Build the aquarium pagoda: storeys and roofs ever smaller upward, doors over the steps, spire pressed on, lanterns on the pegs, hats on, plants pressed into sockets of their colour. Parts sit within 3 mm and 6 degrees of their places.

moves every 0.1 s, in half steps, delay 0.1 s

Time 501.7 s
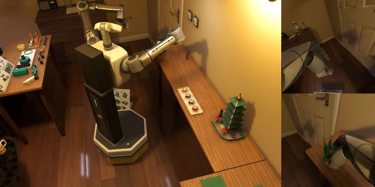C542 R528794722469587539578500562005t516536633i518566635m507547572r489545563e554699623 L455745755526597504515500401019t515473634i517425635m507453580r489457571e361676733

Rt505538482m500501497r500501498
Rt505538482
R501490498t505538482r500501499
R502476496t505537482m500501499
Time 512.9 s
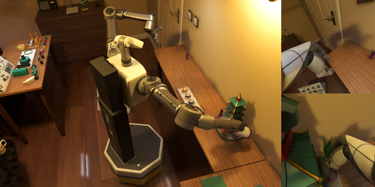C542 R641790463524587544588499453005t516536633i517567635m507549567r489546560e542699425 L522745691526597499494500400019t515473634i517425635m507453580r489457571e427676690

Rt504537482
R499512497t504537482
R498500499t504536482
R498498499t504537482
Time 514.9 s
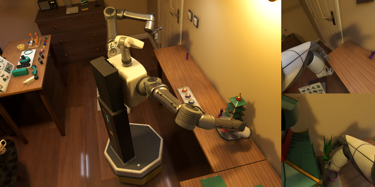C542 R642790463523587543588500453020t515526634i517576635m507548574r489543568e542698425 L523745691526597499494500400019t515473634i517425635m507453580r489457571e426677690

R473460465501500503500m499500502
R465452453504498506500m499500502r500500501e436502478
R452454443507498509500m500500502e417522470
R438462442511498515500e413536470
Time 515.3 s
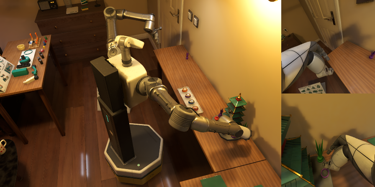C542 R637783456521587544588502453018t515527634i517575635m506548578r489543571e531697421 L523745691526597499494500400019t515473634i517425635m507453580r489457571e426677690

R426470439512498522500m500499501e417540476
R419476440515496526500
R411478448518496529500
R408478462517496531500
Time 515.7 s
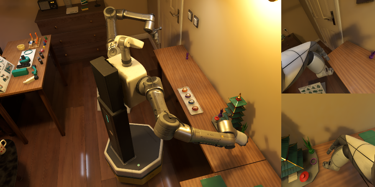C542 R621776443507585551587520455018t515527634i517574635m507547580r489543571e513704416 L523745691526597499494500400019t515473634i517425635m507453580r489457571e427677690

R415482501513494527500
R427486550509494521500
R447492586505494513500
R464496602
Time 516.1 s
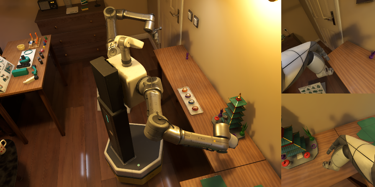C542 R603772443490580560583539461018t515527634i517574635m507547580r489543571e502703416 L523744691526597499494500400019t515473634i517425635m507453580r489457571e427676690

R473498608501496503500
R476500609e519474506
R477500607502496501500e526478506
R475498607502496501500e535472510
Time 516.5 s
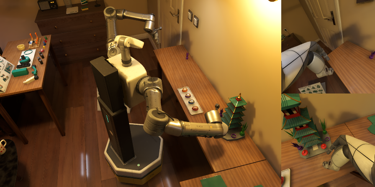C542 R597772466487579560583542463018t515527634i517574635m507547580r489543571e503696418 L523745691526597499494500400019t515473634i517425635m507453580r489457571e427676690

R475498607500496500500e544474509
R474498608500496500500e553478509
R475498607e562482513
R476498605502496501500e570490514
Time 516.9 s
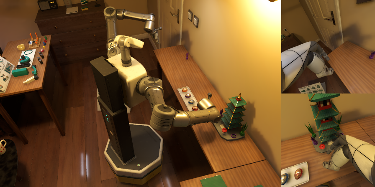C542 R592772489485579560584542465018t515527634i517574635m507547580r489543571e512690420 L523745691526597499494500400019t515473634i517425635m507453580r489457571e427676690

R477498607e583498515
R477498607500496500500e594506519
R475498607500496500500e604512526
R475498607e614518534
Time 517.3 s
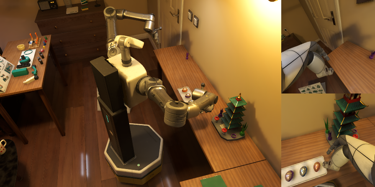C542 R587772510484579560585542467018t515527634i517574635m507547580r489543571e529689423 L523745691526597499494500400019t515473634i517425635m507453580r489457571e427677690

R475498607500498500500
R477498607500496500500
R477498607
R475498607502498501500
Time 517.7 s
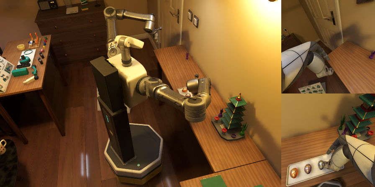C542 R582772536482579559585542469018t515527634i517574635m507547580r489543571e554694433 L523745691526597499494500400019t515473634i517425635m507453580r489457571e427677690

R473498606502498501500
R475498607500496500500e610518621
R477498607e597514636
R476498605501496498500e580514635
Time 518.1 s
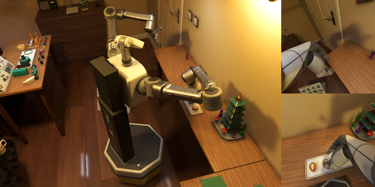C542 R577772559480579559586543472018t515527634i517574635m507547580r489543571e580698456 L523745691526597499494500400019t515473634i517425635m507453580r489457571e426677690

R478500606e566516633
R484500606500498496500e554516637
R490502606498498495500e539512635
R498502610499496493500
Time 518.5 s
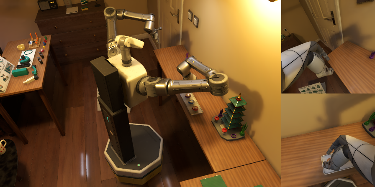C542 R573772582480579558587541473018t515527634i517574635m507547580r489543571e595701486 L523745691526597499494500400019t515473634i517425635m507453580r489457571e426677690

R506506606498496488500
R513506605499496487500
R517506605499498487500
R520506604497498486500
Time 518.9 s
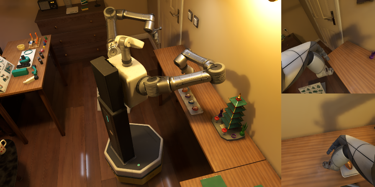C542 R574774606484582555590535475018t515527634i517574635m507547580r489543571e598704513 L522745691526597499494500400019t515473634i517425635m507453580r489457571e426677690

R520508604498498484500
R520508604498498484500
R522508602498496484500
R522508602498496484500
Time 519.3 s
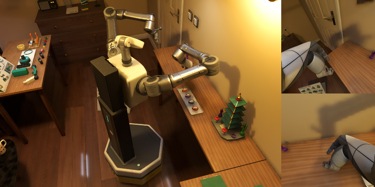C542 R578776630492585553594524476018t515527634i517574635m507547580r489543571e595706536 L522745691526597499494500400019t515473634i517425635m507453580r489457571e426677690

R522508602498498484500
R522506602500498485500
R524506603500498485500
R524508603500498485500
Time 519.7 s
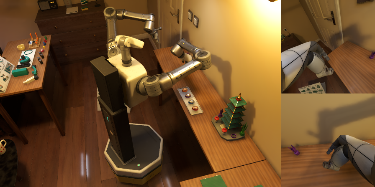C542 R582778653499586550597514478018t515527634i517574635m507547580r489543571e588709556 L522745691526597499494500400019t515473634i517425635m507453580r489457571e426677690

R522508598500496485500
R521508591500496485500
R518514572501498487500
R514520549
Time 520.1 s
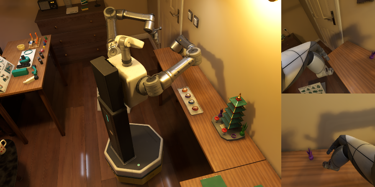C542 R587780675507587548598503480018t515527634i517574635m507547580r489543571e576713574 L522745691526597499494500400019t515473634i517425635m507453580r489457571e426677690

R512516524
R508504506
hold
R502498494501500498500
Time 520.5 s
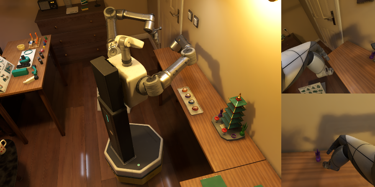C542 R588784683509587549598501480018t515527634i517574635m507547580r489543571e570717580 L522745691526597499494500400019t515473634i517425635m507453580r489457571e426677690

R502498496
hold
hold
hold
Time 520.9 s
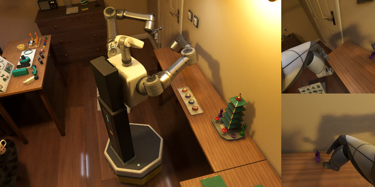C542 R589784682510587549598500480018t515527634i517574635m507547580r489543571e570717580 L522745691526597499494500400019t515473634i517425635m507453580r489457571e426677690

R500498496
R502498494
R502498494
hold
R500498496
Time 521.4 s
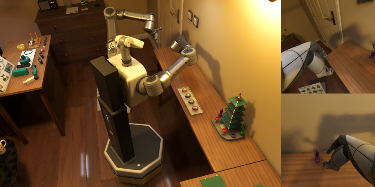C542 R589784682510587549598500480018t515527634i517574635m507547580r489543571e571717579 L522745691526597499494500400019t515473634i517425635m507453580r489457571e426677690

hold
R500500500t500499500i500502500
R504512512t499496500i499504500
R507524525
R510532532
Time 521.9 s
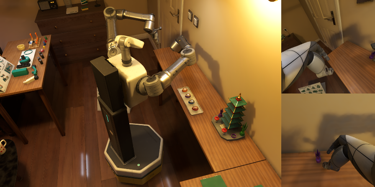C542 R590786684510587549598500480021t514524634i516577636m507547580r489543571e570718580 L522745691526597499494500400019t515473634i517425635m507453580r489457571e426677690

R511534535i500501500
R507530529
R504522521
R502510510
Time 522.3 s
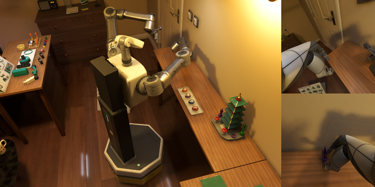C542 R592793691509587548598500480024t514523634i516578636m507547580r489543571e562726587 L522745691526597499494500400019t515473634i517425635m507453580r489457571e426677690

hold
hold
hold
R499498497
Rt501504500i500496500
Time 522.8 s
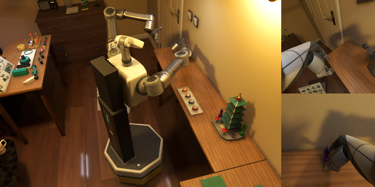C542 R592794692510587549598500480024t514523634i516579636m507547580r489543571e560727588 L522745691526597499494500400019t515473634i517425635m507453580r489457571e426677690

Rt501508500i500493500
Rt502510500i500490500
Rt502511500i501489500
Rt501505500i501493500
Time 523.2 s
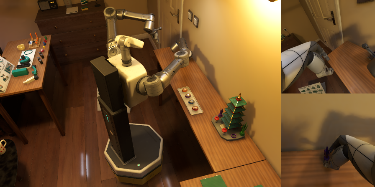C542 R592794692510587549598500480011t515531634i517570636m507547580r489543571e560728588 L522745691526597499494500400019t515473634i517425635m507453580r489457571e426677690

Rt501511497i502488496m500500499r500500499
Rt502526489i504474488m500500497r500500497
Rt505539480i507462479m500500496
Rt505539481i508464481r500500497
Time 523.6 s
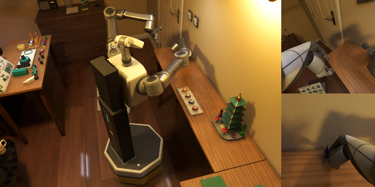C542 R592794692510587549598500480006t516534634i517566635m507547578r489543569e560728588 L522745691526597499494500400019t515473634i517425635m507453580r489457571e426677690

Rt505539481i508463481m500500497r500500497
Rt505538481m500500497r500500497
Rt505538481i508463480m500500497r500500497
Rt505538482m500500497r500501497
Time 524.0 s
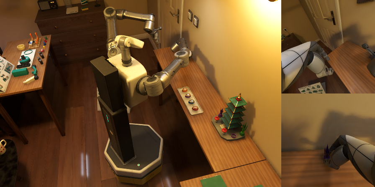C542 R592794692510587549598500480005t516536633i517566635m507547574r489543566e560728588 L522745691526597499494500400019t515473634i517425635m507453580r489457571e426677690

Rt504537482m500500497r500501497
Rt504538482m500500497r500501497
Rt504538482m500500497r500501498
R498486495t504538482m500501498
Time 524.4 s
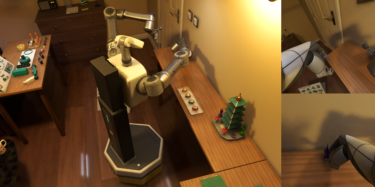C542 R592794692510587549598500480005t516535634i517566635m507547570r489545562e560728588 L522745691526597499494500400019t515473634i517425635m507453580r489457571e426677690

R497468492t504538482m500501498r500502499
R495454476501500503500t504538482m500501499
R488450450501500507500t504538482
R481454425502502512500t504538482
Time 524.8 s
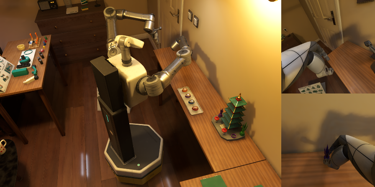C542 R591787689509587549598501480006t516535634i517566635m507548568r489547560e563723586 L522745691526597498494500400019t515473634i517425635m507453580r489457571e426677690

R476458408503502514500t504538482
R473460402503500514500t504538482
R472460402502500516500t504538482
R472462402499500517500t504538482
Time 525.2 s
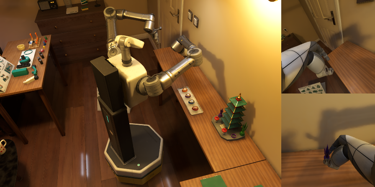C542 R586779670502585552597511480006t516535634i517566635m507548568r489547560e579713570 L522745691526597499494500400019t515473634i517425635m507453580r489457571e426677690

R472462400499502517500t504538482
R472462400500502515500t504538482
R472462400502500516500t504538482
R473462402502500516500t504538482
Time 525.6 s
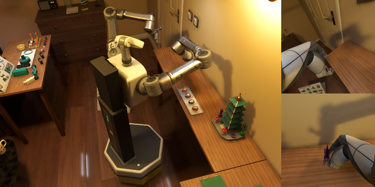C542 R580771650493584554595521479006t516535634i517566635m507548568r489547560e589706552 L522745691526597498494500400019t515473634i517425635m507453580r489457571e426677690

R472462402502500516500t504538482
R472462402502500516500t504538482
R472462400500500515500t504538482
R475464399500500515500t504538482
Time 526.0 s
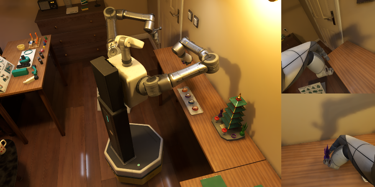C542 R573763629485581556592532479006t516535634i517566635m507548568r489547560e595701533 L522745691526597498494500400019t515473634i517425635m507453580r489457571e426677690

R479468398501500513500t504538482
R485474394502502512500t504538482
R491478392501502509500t504538482
R498486391499500508500t504538482
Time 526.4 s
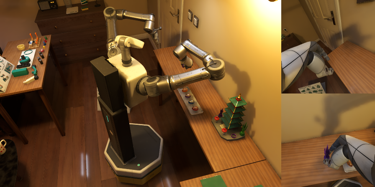C542 R569756607479579558589540478006t516535634i517566635m507548568r489547560e597698512 L522745691526597498494500400019t515473634i517425635m507453580r489457571e426677690

R504492391t504538482
R508496393499500502500t504538482
R510498392t504538482e462492372
R513498391t504538482
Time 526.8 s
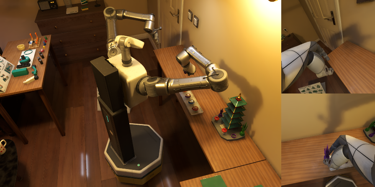C542 R571755584477578558588542478006t516535634i517566635m507548568r489547560e594697486 L523745691526597499494500400019t515473634i517425635m507453580r489457571e426677690

R513500391497502501500t504538482
R512500392t504538482
R511498394t504538482
R511498394t504538482
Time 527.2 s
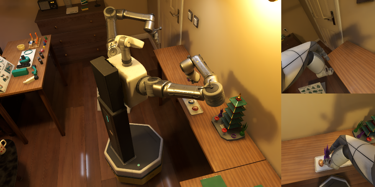C542 R574755561478578558588542477006t516535634i517566635m507548568r489547560e580695457 L523745691526597499494500400019t515473634i517425635m507453580r489457571e426676690

R512500392t504538482
R512500392500502500500t503538482
R511498394t503538482e359484422
R511498394t503538482e362492441
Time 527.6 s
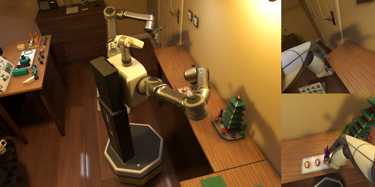C542 R577755538478578558588542476006t516535634i517566635m507548568r489547560e552691433 L523745691526597499494500400019t515473634i517425635m507453580r489457571e426676690

R511498394499502502500t503538482
R513498395t503538482
R511498394t503538482
R513500395t503538482
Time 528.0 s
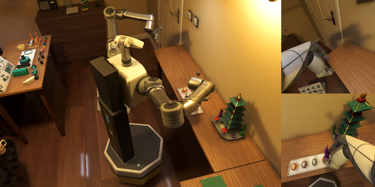C542 R580755515478578558587543475006t516535634i517566635m507548568r489547560e522689422 L522745691526597499494500400019t515473634i517425635m507453580r489457571e426677690

R515502396499502497500t503538482e417520487
R521506396498502495500t503538482e436522493
R524510417t503538482e462508497
R514508456497500497500t503538482e488494504
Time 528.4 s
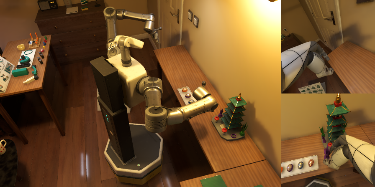C542 R584756493480579558588541474006t516535634i517566635m507548568r489547560e503692419 L522745691526597499494500400019t515473634i517425635m507453580r489457571e427677690

R505502489t503538482
Rt503538482
Rt503538482
Rt503538482
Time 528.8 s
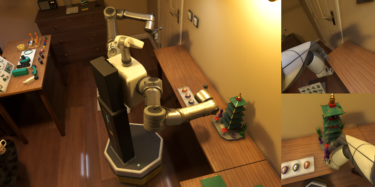C542 R586757490481580557588540474006t516535634i517566635m507548568r489547560e501692419 L523745691526597499494500400019t515473634i517425635m507453580r489457571e427677690

Rt503538482
Rt503538482
R497498503t503537482
Rt503537482
Rt503538482
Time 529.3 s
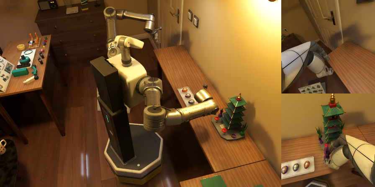C542 R586757490481580557588540474006t516535634i517566635m507548568r489547560e501692419 L523745691526597499494500400019t515473634i517425635m507453580r489457571e427677690

R496500500t503538482
Rt503538482
R498498499t503537482
R503494488501500503500t503537482
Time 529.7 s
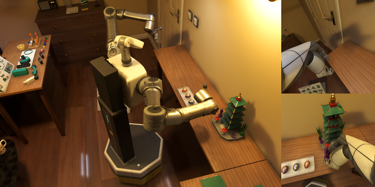C542 R585757490481580557588540474006t516535634i517566635m507548568r489547560e501692419 L523745691526597499494500400019t515473634i517425635m507453580r489457571e427677690

R506492474503500508500t503538482
R507502451505500515500t503538482e504484506
R511518427507500520500t503537482e511486505
R519530413508500523500t503537481i508462479e523506497
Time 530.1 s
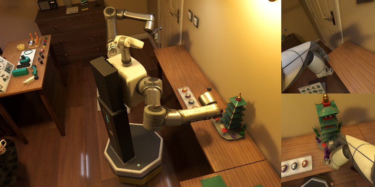C542 R587757482475576559584547475006t516535634i517566635m507548568r489547560e501691419 L523745691526597499494500400019t515473634i517425635m507453580r489457571e427677690

R528536408507500520500t503537482e537520494
R543542416t503537482
R560542429497500497500t503537482
R571542449492500482500t503537482
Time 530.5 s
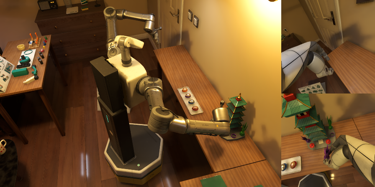C542 R595765464466570563579558478006t516535633i517566635m507548568r489547560e508694418 L523745691526597499494500400019t515473634i517425635m507453580r489457571e427677690

R576540469489502469500t502537482
R578536480487502462500t502537482
R575532486486502460500t502537482
R572530489487502462500t502537482
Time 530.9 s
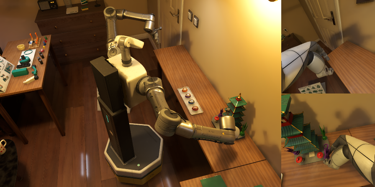C542 R612775457482580557589538474006t516535633i517566635m507548568r489547560e516698418 L523745691526597499494500400019t515473634i517425635m507453580r489457571e427677690

R566530493489502465500t502537482
R552530494493502471500t502537482
R536528497494502478500t502537482
R518516499t502537482
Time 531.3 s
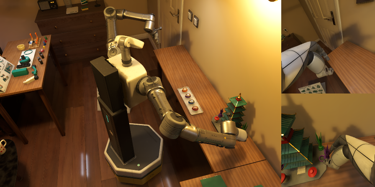C542 R626782454500585552595517472006t516535633i517566635m507548568r489547560e522703418 L523745691526597499494500400019t515473634i517425635m507453580r489457571e427677690

R506504502t502537482
R499498502499500497500t502537482
R497496501499500497500t502537482
R497496501t502537482
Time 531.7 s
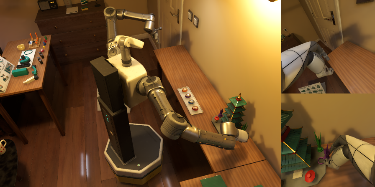C542 R628784454503586551595513472006t516535633i517566635m507548568r489547560e524705418 L523745691526597499494500400019t515473634i517425635m507453580r489457571e427677690

Rt502537482
Rt502537482
Rt502537482
Rt502537482
R497496501t502537482
Rt502537482
Rt502537482
Rt502537482
Rt502537482
R498498506501500498500t502537482
R497504518499500493500t502537482
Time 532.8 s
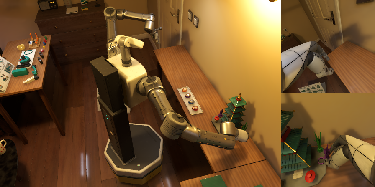C542 R628784454504586551595513472006t516535633i517566635m507548568r489547560e523705418 L523745691526597499494500400019t515473634i517425635m507453580r489457571e427677690

R497508527498500490500t502537482
R496506524498500490500t502537482
R498504516499500493500t502537482
R497502512500500496500t502537482
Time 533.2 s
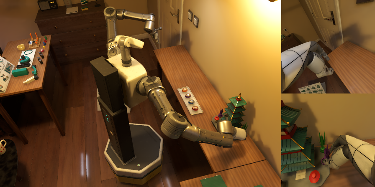C542 R628785458509586549596507472006t516535633i517566635m507548568r489547560e524704418 L523745691526597499494500400019t515473634i517425635m507453580r489457571e427677690

R498504510499500497500t502537482
R498510506t502537482
R497514501t502537482
R498512499t502537482
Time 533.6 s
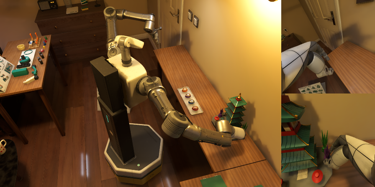C542 R628787460510587549596505472006t516535633i517566635m507548568r489547560e525703418 L523745691526597499494500400019t515473634i517425635m507453580r489457571e427677690

R496512498t502537482
R498516499t501538482
R500516500t501538482
R496516498t501538482
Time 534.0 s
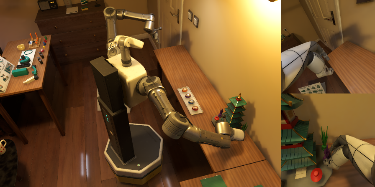C542 R628790460511586549596504472006t516535634i517566635m507548568r489547560e526705418 L523745691526597499494500400019t515473634i517425635m507453580r489457571e427677690

R496520498t501538482
Rt505538481i508463480
R498514499t505538481e501512498
R497504501t505539481
